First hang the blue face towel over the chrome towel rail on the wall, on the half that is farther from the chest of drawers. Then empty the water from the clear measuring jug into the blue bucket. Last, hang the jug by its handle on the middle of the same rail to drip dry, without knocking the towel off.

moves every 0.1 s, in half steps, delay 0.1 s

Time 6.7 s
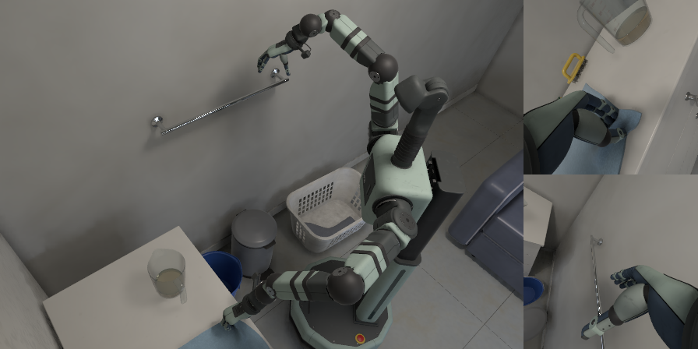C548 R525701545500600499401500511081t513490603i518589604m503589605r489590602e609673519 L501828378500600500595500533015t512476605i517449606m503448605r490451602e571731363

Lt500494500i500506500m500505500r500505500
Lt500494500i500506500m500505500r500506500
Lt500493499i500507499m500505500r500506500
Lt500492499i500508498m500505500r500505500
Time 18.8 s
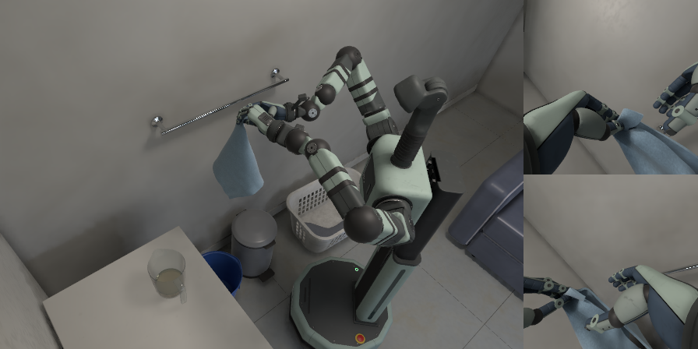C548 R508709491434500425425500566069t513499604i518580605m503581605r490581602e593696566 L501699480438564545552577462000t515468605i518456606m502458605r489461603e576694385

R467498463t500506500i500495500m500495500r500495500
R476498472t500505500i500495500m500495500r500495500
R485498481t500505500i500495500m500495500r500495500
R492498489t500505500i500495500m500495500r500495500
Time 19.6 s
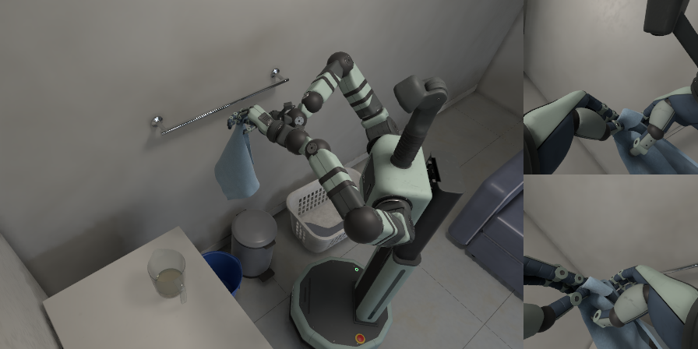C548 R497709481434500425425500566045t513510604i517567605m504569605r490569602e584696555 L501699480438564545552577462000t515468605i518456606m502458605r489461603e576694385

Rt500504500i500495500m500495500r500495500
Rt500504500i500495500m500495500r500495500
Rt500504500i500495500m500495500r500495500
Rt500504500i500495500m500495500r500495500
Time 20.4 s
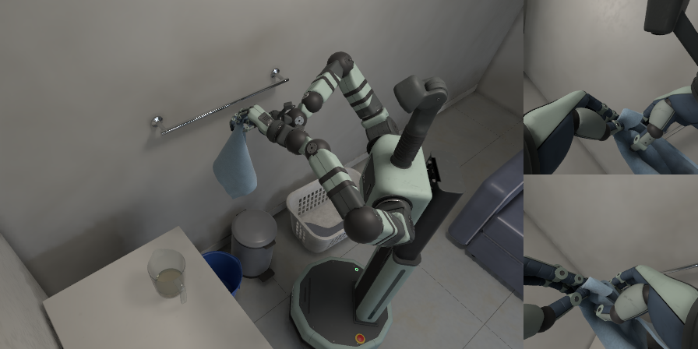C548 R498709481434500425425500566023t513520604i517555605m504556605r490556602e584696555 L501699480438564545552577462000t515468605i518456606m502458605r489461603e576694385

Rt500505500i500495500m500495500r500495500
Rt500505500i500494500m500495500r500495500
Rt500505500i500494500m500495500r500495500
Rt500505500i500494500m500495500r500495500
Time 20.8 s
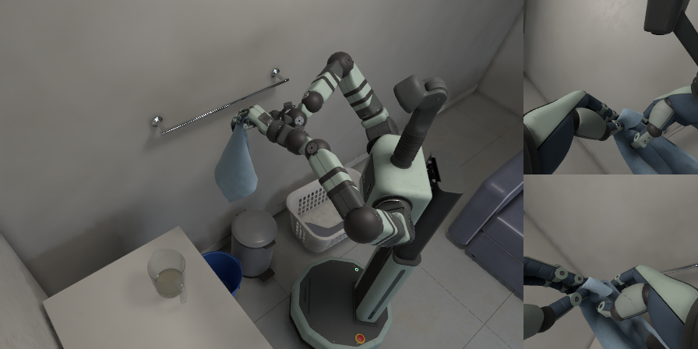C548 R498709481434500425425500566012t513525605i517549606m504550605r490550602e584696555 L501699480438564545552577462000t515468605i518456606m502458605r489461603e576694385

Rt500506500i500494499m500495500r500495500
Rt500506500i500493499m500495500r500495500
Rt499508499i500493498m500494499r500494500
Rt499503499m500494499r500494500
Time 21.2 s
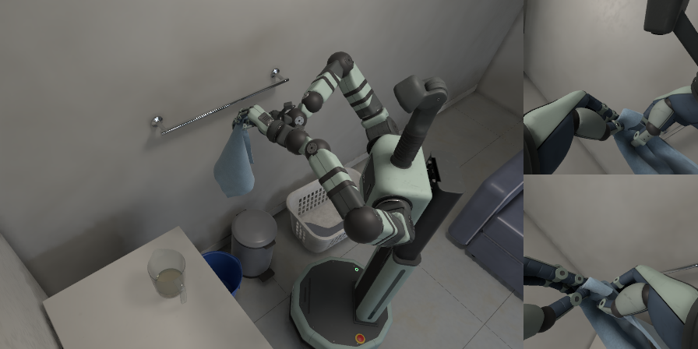C548 R498709481434500425425500566005t513527606i518544606m504545606r490544603e584696555 L501699480438564545552577462000t515468605i518456606m502458605r489461603e576694385

Rt500507498i500496499m500498499
Rt501520494i499490496m500495497
Rt503531488i498485493m501493496
Rt504537482i497481490m501490494
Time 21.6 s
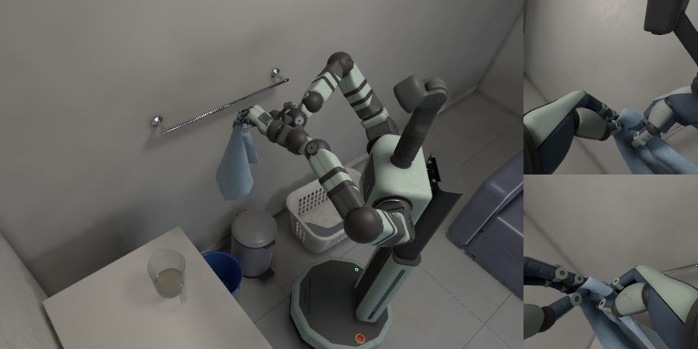C548 R498709481434500425425500566003t513527606i519542605m503543606r490539603e584696555 L501699480438564545552577462000t515468605i518456606m502458605r489461603e576694385

R504498500i496480490
R506498501
hold
hold
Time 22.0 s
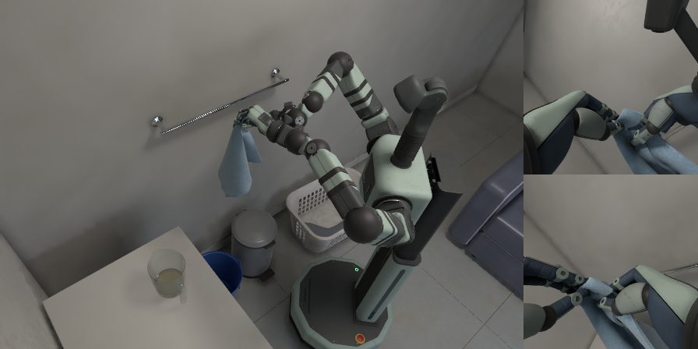C548 R498709481434500425425500566001t513529606i518542605m505543606r490538603e585696555 L501699480438564545552577462000t515468605i518456606m502458605r489461603e576694385

hold
hold
hold
hold
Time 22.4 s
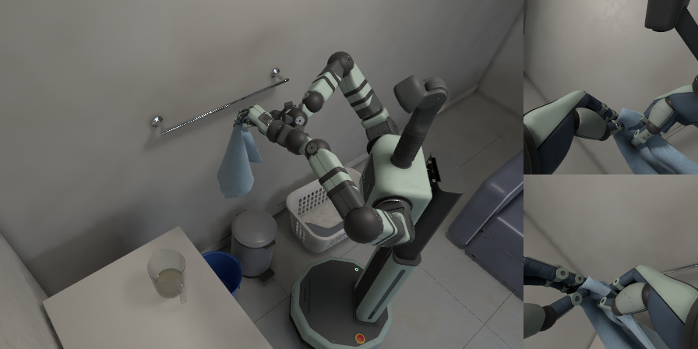C548 R498709481434500425425500566001t513529606i519542605m505543606r490538603e585696556 L501699480438564545552577462000t515468605i518456606m502458605r489461603e576694385

hold
hold
hold
hold
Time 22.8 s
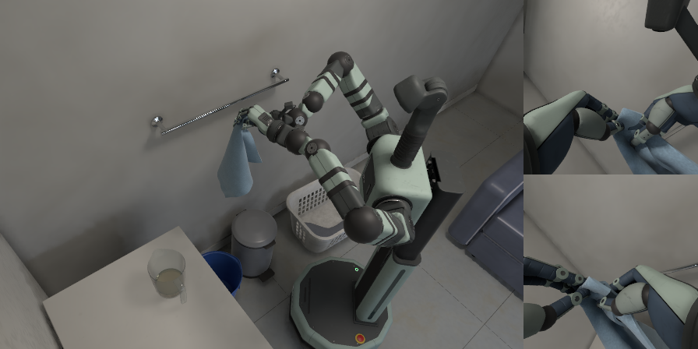C548 R498709481434500425425500566001t513529606i519542605m505543606r490538603e585696555 L501699480438564545552577462000t515468605i518456606m502458605r489461603e576694385

hold
hold
hold
hold
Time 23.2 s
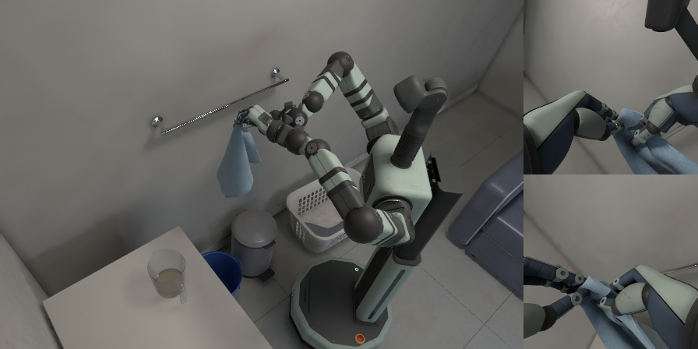C548 R498709481434500425425500566001t514529606i519542605m505543606r490538603e585696555 L501699480438564545552577462000t515468605i518455606m502458605r489461603e576694385

hold
hold
hold
hold
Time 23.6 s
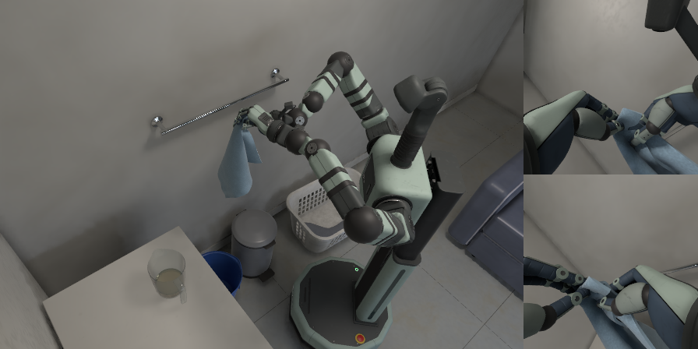C548 R498709481434500425425500566001t514529606i519542605m505543606r490538603e585696555 L501699480438564545552577462000t515468605i518455606m502458605r489461603e576694385

hold
hold
hold
hold
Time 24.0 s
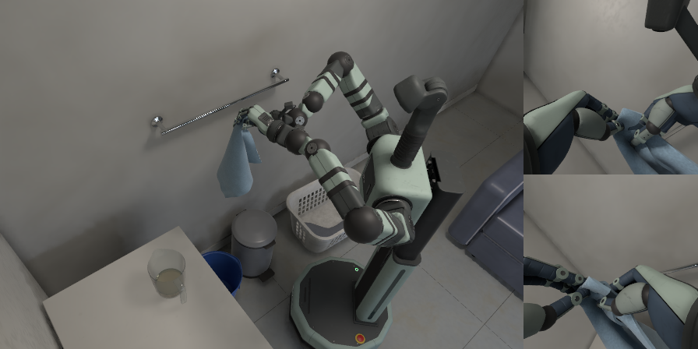C548 R498709481434500425425500566001t514529606i519542605m505543606r490538603e585696555 L501699480438564545552577462000t515468605i518455606m502458605r489461603e576694385

hold
hold
hold
hold
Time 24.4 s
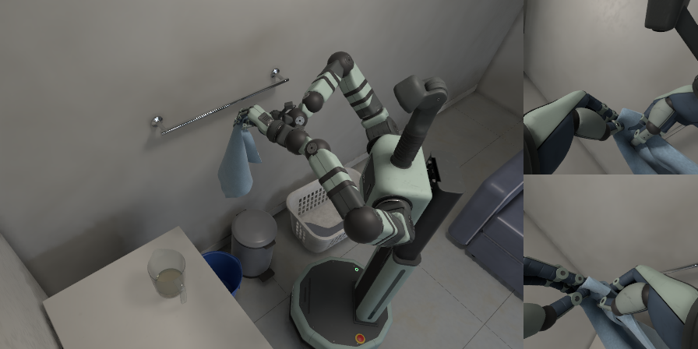C548 R498709481434500425425500566001t514529606i519542606m505543606r490538603e585696555 L501699480438564545552577462000t515468605i518455606m502458605r489461603e576694385

hold
hold
hold
hold
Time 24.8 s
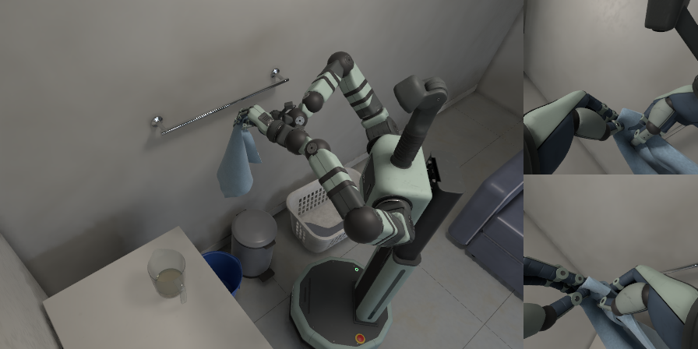C548 R498709481434500425425500566001t514529606i519542606m505543606r490538603e585696555 L501699480438564545552577462000t515468605i518455606m502458605r489461603e576694385

hold
hold
Lt502472486i498520491m502506497r500499500
Lt500488494i499505497m501496499r499491501
Lt498509499i500486500m500486500r499480501
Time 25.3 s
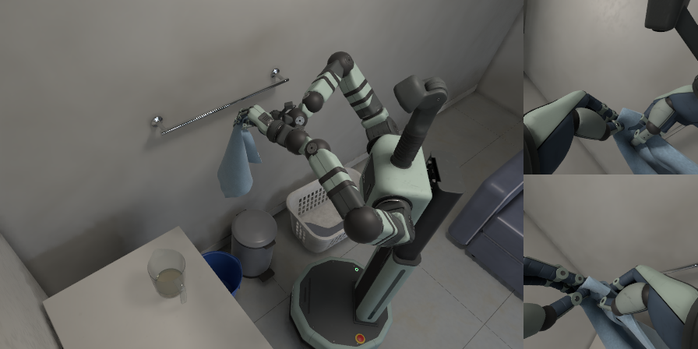C548 R498709481434500425425500566001t514529606i519542606m505543606r490538603e585696555 L501699480438564545552577462000t515468605i518455606m502458605r489461603e576694385

Lt498519500i500480499m500478500r500475500
Lt498522500i500481498m501480500r500483499
Lt499514500i500489499m501489500r501491499
Lt500505500i500496500r501496499
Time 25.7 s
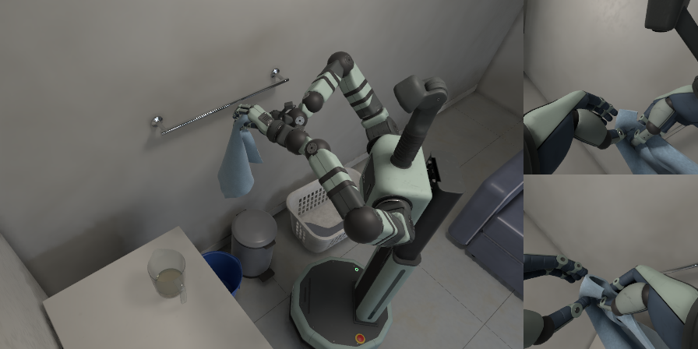C548 R498709481434500425425500566001t514529606i519542606m505543606r490538603e585696555 L501699480438564545552577462033t513483604i518438605m503437605r489438603e576694385

hold
Li500501500
Lt500499500
hold
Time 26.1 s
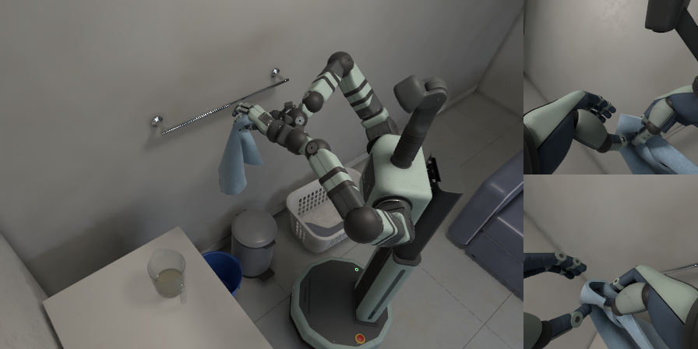C548 R498709481434500425425500566001t514529606i519542606m505543606r490538603e585696555 L501699480438564545552577462041t513488604i518434605m504434605r490434602e576694385

hold
hold
hold
L506496496
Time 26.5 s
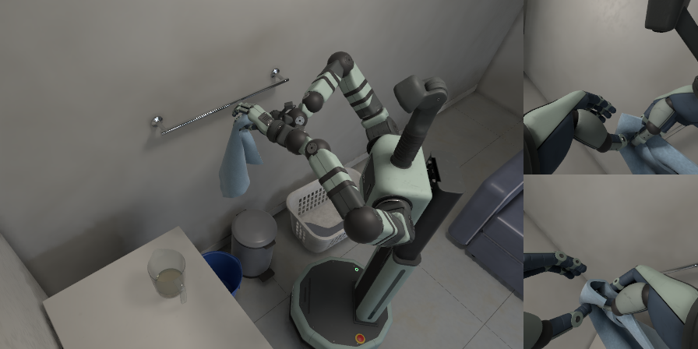C548 R498709481434500425425500566001t514529606i519542606m505543606r490538603e585696555 L501699480438564545552577462041t513487604i518435605m504434605r490434602e576694385

L510490489
R504496504 L515480474
R507492513500502500500 L524468456
R511484528500504500500 L529462441502500501500
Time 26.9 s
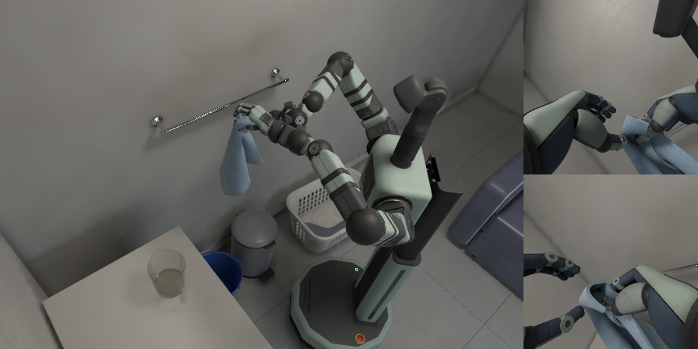C548 R498709481434500425425500566001t514529606i519542606m505543606r490538603e585695556 L502697477438564545552577462041t513487604i518435605m504434605r490434602e578694383

R516474548500506500500 L527466428504498500500
R520464568500510500500 L511484425508496497500
R522458582500512500500 L487512427515494496500
R520456590500512500500 L467536428520490496500
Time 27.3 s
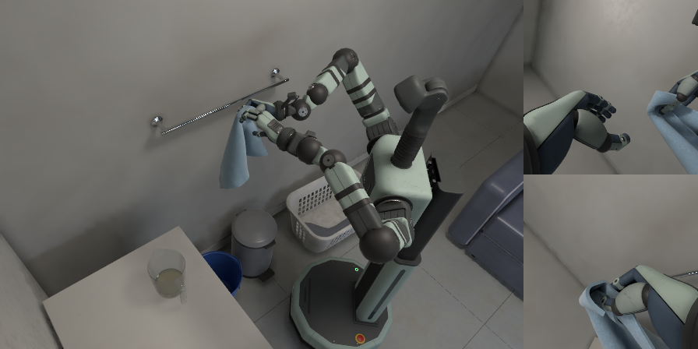C548 R500704491431500428428500569001t514529606i519542606m505543606r490538603e591695562 L506691462438563547553578465041t513487604i518435605m504434605r490434602e585697372

R519456592500512500500 L455552429522490495500
R523456589500512500500 L452556429524490496500
R525456589500512500500e543518544 L452560427524488496500
R524454590500512500500 L452560425526488497500
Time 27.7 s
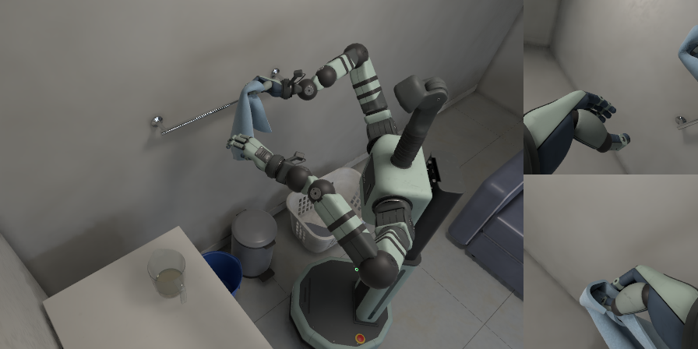C548 R504694511424500435435500576001t514529605i519542606m505543606r490538603e602696572 L497700446436557552557580482041t513487604i518435605m504434605r490434602e585709362

R523454592500512500500 L453558428526488497500
R523456589500512500500 L452558429524488496500
R524454590500512500500 L451560429525488495500
R523456589500512500500 L451560429526488497500
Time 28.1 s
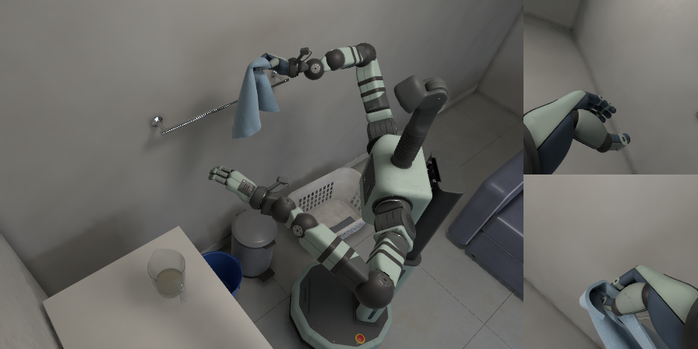C548 R509684531419500442442500581001t514529605i519543606m505543606r490538603e611700580 L486713430433549556560580503041t513487604i518435605m504434605r490434602e585722356

R523456589500512500500e521520521 L451558429526488497500
R521458589500514500500e511524519 L452560427524488496500e486536497
R519462588500514500500 L451560429524490496500
R516470584500516500500 L452560429526488497500
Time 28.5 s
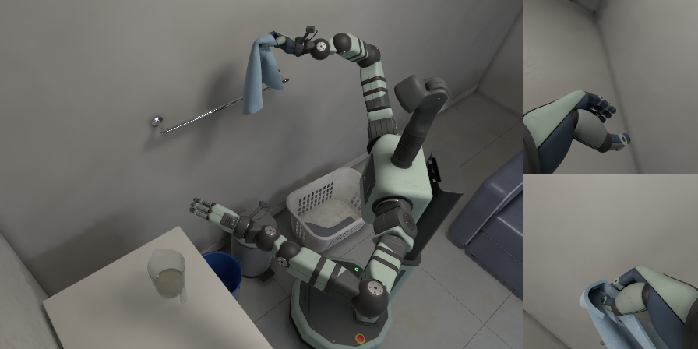C548 R513675550414500450450500586001t514529605i519543606m505543606r490538603e617704585 L474726415429540558562575523041t513487604i518435605m504434605r490434602e584730355

R512478580500518500500e500514509 L456558431526488497500
R507488575500518500500 L465556436527488495500
R503496575500520500500 L475558447529486496500
R504498573499522502500 L486558457530486495500
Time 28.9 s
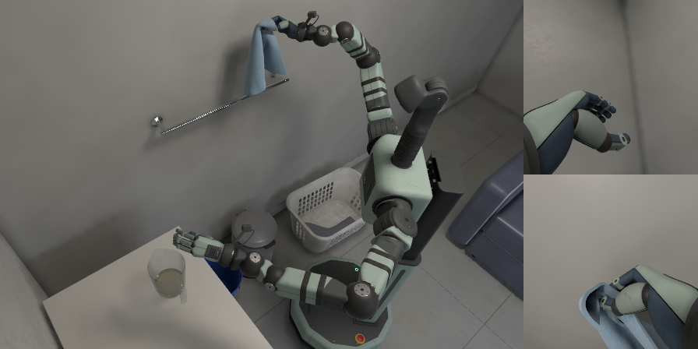C548 R514670568408501461461500592001t513530605i519543606m505543606r490538603e618707587 L464739400425531559561567542041t513487604i518435605m504434605r490434602e580735356

R505500572499522502500 L499556466531486495500
R503500571500522500500 L506554470531484495500
R504498564500520500500 L507556472531484495500
R501498556500518500500 L507556472533486496500
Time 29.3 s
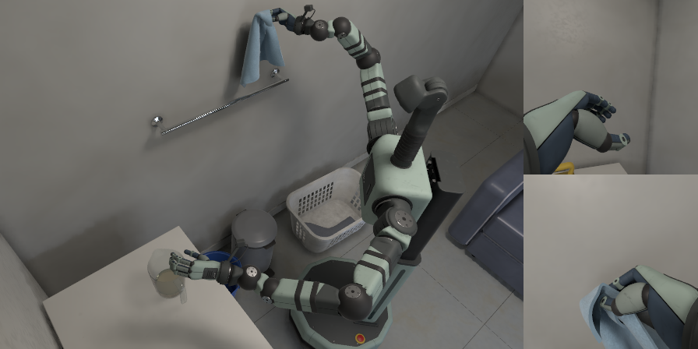C548 R514670585403500476476500597001t513530605i519543606m505544606r490538603e619708588 L462752392420520556558552563041t513487604i518435605m504434605r490434602e578740357

R502500546500514500500 L507556472534486495500
R502500532502510501500 L506556474532484494500
R503498521500508500500 L506554474531484495500
R503498513 L509556473531486495500
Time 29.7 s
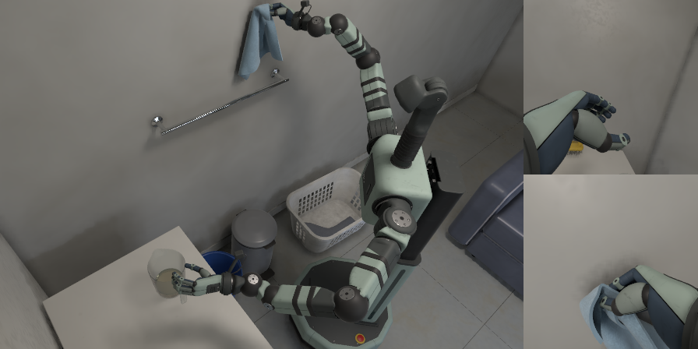C548 R514670595401500486486500599001t513530605i519543606m505544606r490538603e619708588 L463764385415510551551532580041t513487604i518435605m504434605r490434602e577745358

L507556472531486495500
L506560474530486495500e489532508
L505564480524488496500
L505572485520490496500
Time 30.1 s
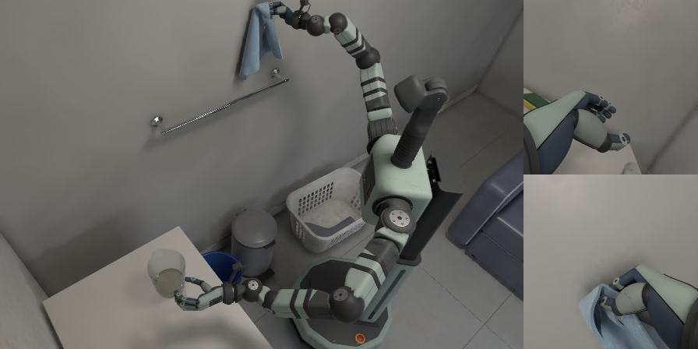C548 R514670597401500488488500599001t513530605i519543606m505544606r490538603e618708587 L464777379410502543543510590041t513487604i518435605m504434605r490434602e575750359

L504576491
L503576495505498498500
L501562498
L502546501
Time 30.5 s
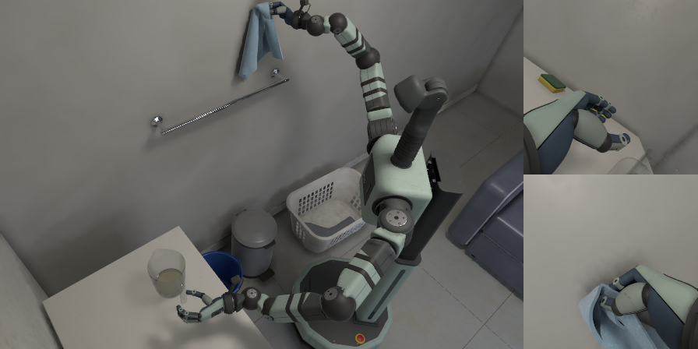C548 R514670597401500488488500599001t513530605i519543606m505544606r490538603e618708587 L464793377408500539539500592041t513487604i518435605m504434605r490434602e572758363

L504530502
L504516500
hold
hold
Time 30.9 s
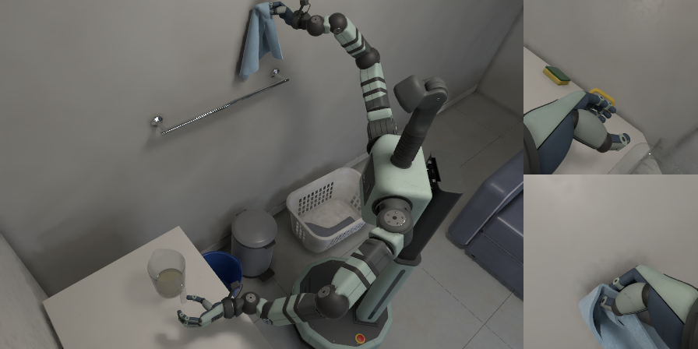C548 R514670597401500488488500599001t513530605i519543606m505544606r490538603e618708587 L464801377408500539539500592041t513487604i518435605m504434605r490434602e570762366

hold
hold
hold
L501498498
L502500496
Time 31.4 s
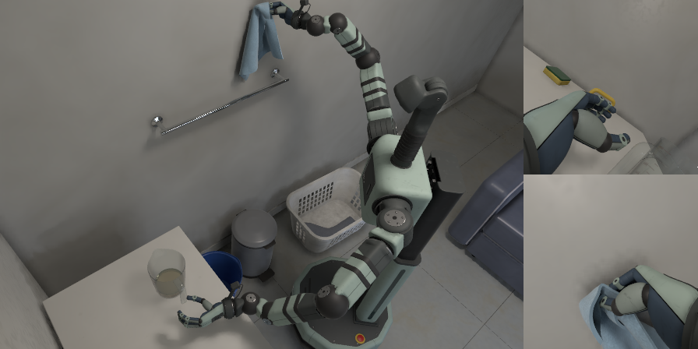C548 R514670597401500488488500599001t513530605i519543606m505544606r490538603e618708587 L464801377408500539539500592041t513487604i518435605m504434605r490434602e570762366

hold
hold
L502498501
R504500500
R504504500
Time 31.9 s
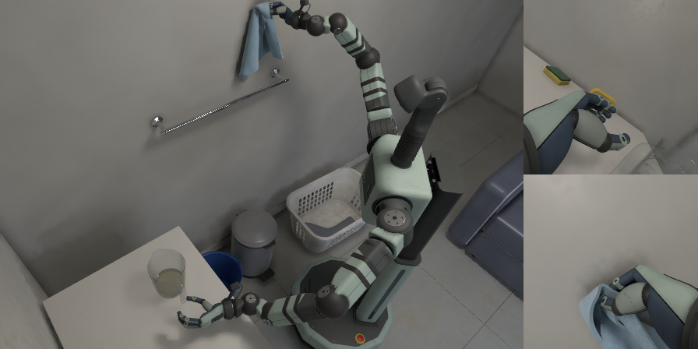C548 R514670597401500488488500599001t513530605i519543606m505544606r490538603e618708587 L464801377408500539539500592041t513487604i518435605m504434605r490434602e570762366

R503512499
R503528499
R504542502
R502552501
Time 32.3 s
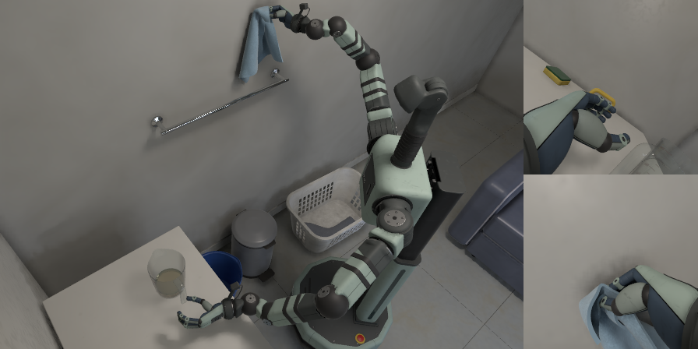C548 R514675597401500488488500599001t513530605i519543606m505544606r490538603e619710589 L464801377408500539539500592041t513487604i518435605m504434605r490434602e570762367

R503560499
R503562499
R504562500
R504562500
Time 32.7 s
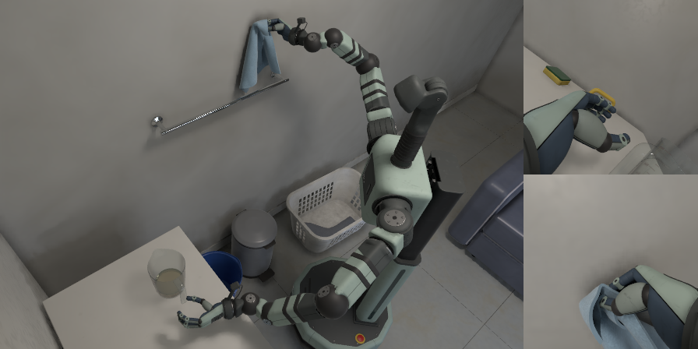C548 R514688597401500488488500599001t513530605i519543606m505544606r490538603e622717592 L464801377408500539539500592041t513487604i518435605m504434605r490434602e570762367

R503562499
R503562499
R504560497502500501500
R503562499
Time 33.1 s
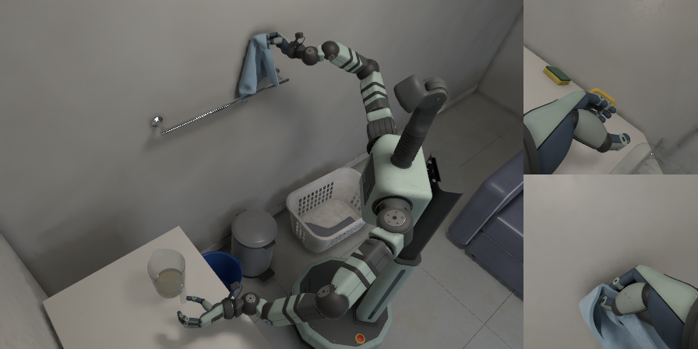C548 R514702597401500488488500599001t513530605i519543606m505544606r490538603e625726596 L464801377408500539539500592041t513487604i518435605m504434605r490434602e570762367

R503562499 L503498499
R503562499
R505562498
R505560498
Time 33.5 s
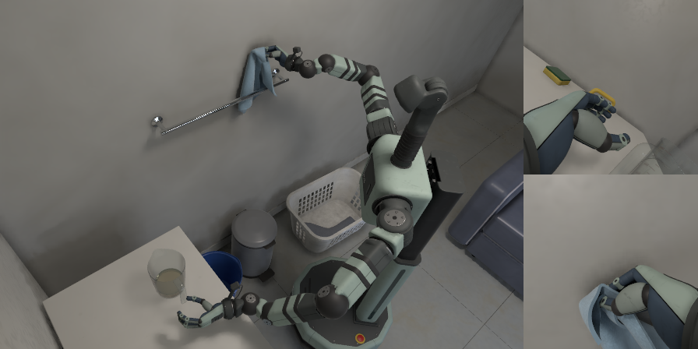C548 R514716597401500488488500599001t513530605i519543606m505544606r490538603e628734597 L464801377408500539539500592041t513487604i518435605m504434605r490434602e570762366

R504562497500498500500
R508556493500496500500
R514550485502492501500
R523540476502484501500
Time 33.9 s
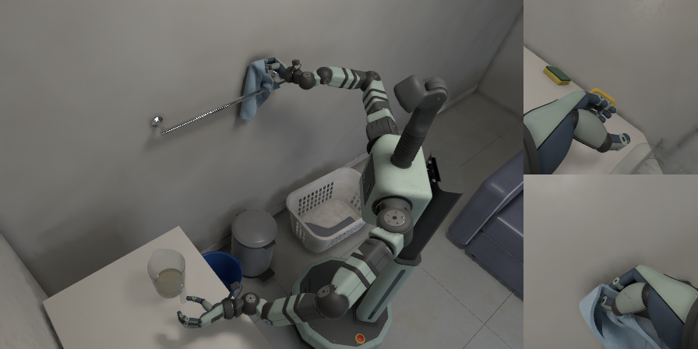C548 R515729596401500486486500599001t513530605i519543606m505544606r490538603e631741598 L464801377408500539539500592041t513487604i518435605m504434605r490434602e570762366

R531534469500478500500
R534530463499476502500
R535530461499474502500
R530536466500472500500e541534489
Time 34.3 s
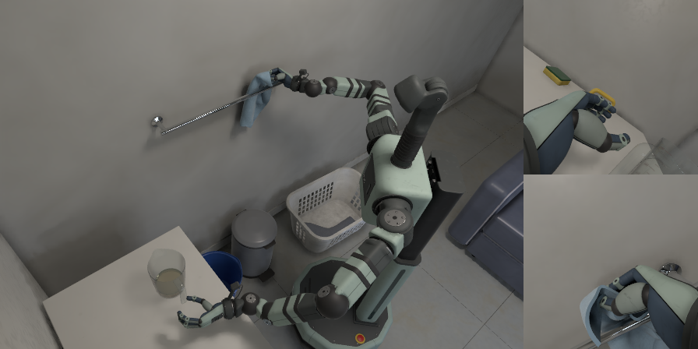C548 R521737588404500471471500596001t513530605i519543606m505543606r490538603e640751597 L464801377408500539539500592041t513487604i518435605m504434605r490434602e570762366

R527542469500472500500
R523548476500476500500
R518552482498478499500
R513546488498482499500
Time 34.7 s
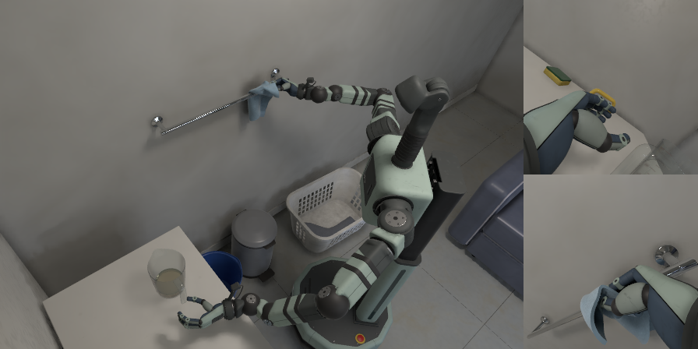C548 R527745581411500453453500589001t513530605i519543606m505543606r490538602e648758595 L464801376408500539539500592041t513487604i518435605m504434605r490434602e569762367

R512536490500486500500
R508524493500490500500
R506512496500492500500
R504504497
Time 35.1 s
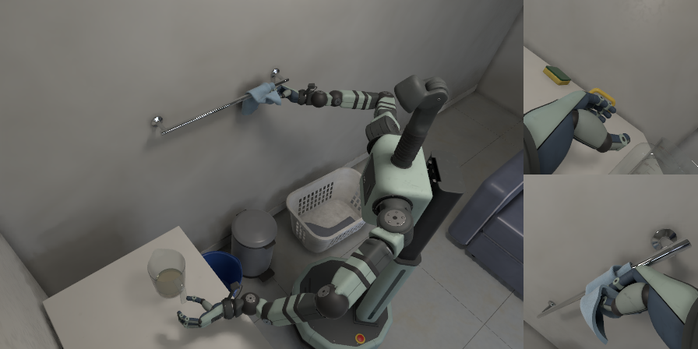C548 R528752579416500445445500584001t513529605i519543606m505543606r490539603e652761593 L464801377408500539539500592041t513487604i518435605m504434605r490434602e569762367

hold
R503498499
hold
hold
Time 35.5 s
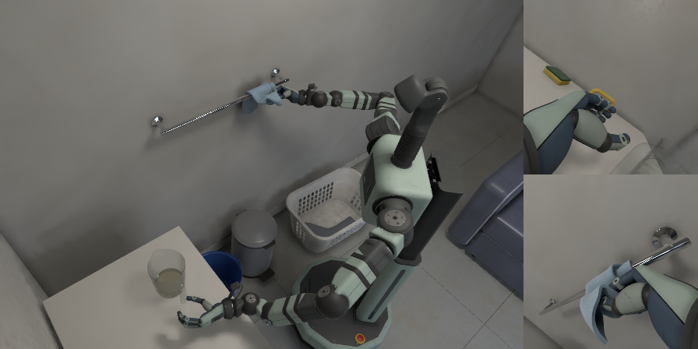C548 R528753579417500444444500583001t513529605i519543606m505543606r490539603e652762593 L464801377408500539539500592041t513487604i518435605m504434605r490434602e569762367

hold
hold
hold
hold
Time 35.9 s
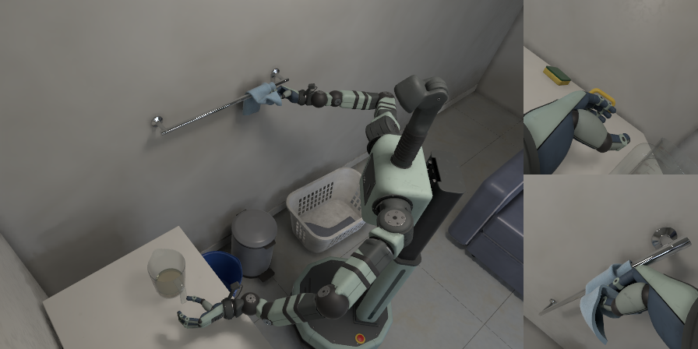C548 R529753579417500444444500583001t513529605i519543606m505543606r490539603e653762593 L464801377408500539539500592041t513487604i518435605m504434605r490434602e569762367

hold
hold
hold
hold
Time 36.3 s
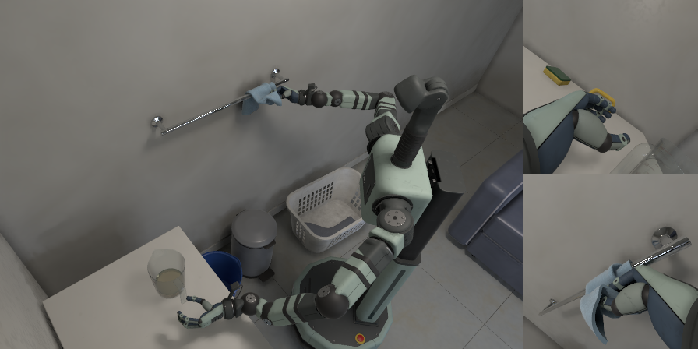C548 R528752579417500444444500583001t513529605i519543606m505543606r490539603e652762593 L464801377408500539539500592041t513487604i518435605m504434605r490434602e569762367

hold
hold
hold
hold
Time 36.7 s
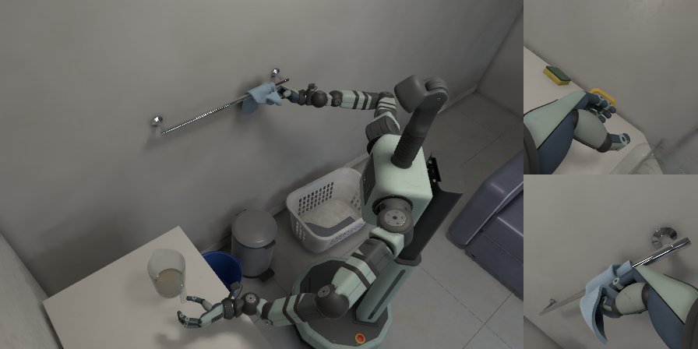C548 R528752579417500444444500583001t513529605i519543606m505543606r490539603e652762593 L464801377408500539539500592041t513487604i518435605m504434605r490434602e569762367

hold
hold
hold
hold
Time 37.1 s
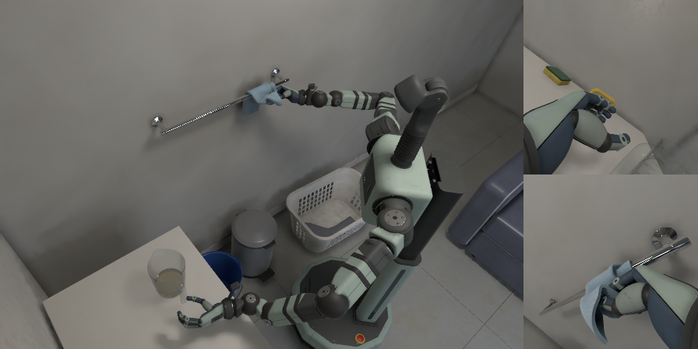C548 R528752579417500444444500583001t513529605i519543606m505543606r490539603e652762593 L464801377408500539539500592041t513487604i518435605m504434605r490434602e569762367

hold
hold
hold
hold
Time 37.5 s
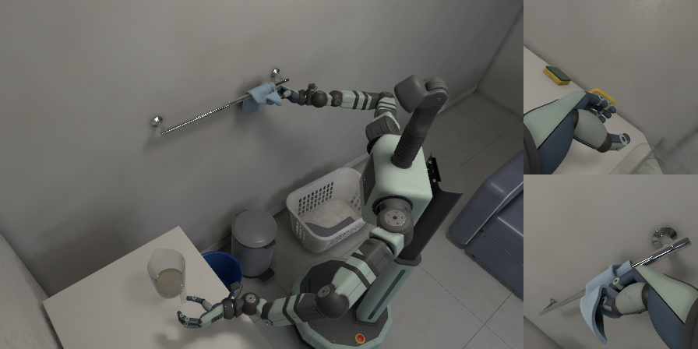C548 R528752579417500444444500583001t513529605i519543606m505543606r490539603e652762593 L464801377408500539539500592041t513487604i518435605m504434605r490434602e569762367

hold
Rt503531485i497483492m499492496r500502500
Rt501513495i499501500m499506500r499512502
Rt500488500i500522502m499523501r498527502
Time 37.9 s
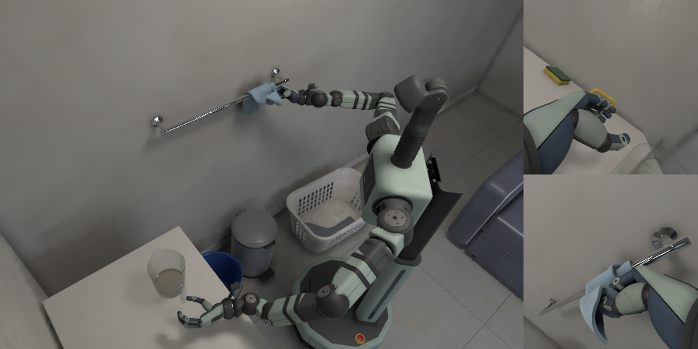C548 R528752579417500444444500583001t513529605i518543606m504543606r489540603e652762593 L464801377408500539539500592041t513487604i518435605m504434605r490434602e569762367

Rt500475499i500526500m500527500r500533500
Rt500471500i499526498m500523499r501523498
Rt500483499i499515498m500519498r502509497
Rt500494499i499510498m501519497r501503498
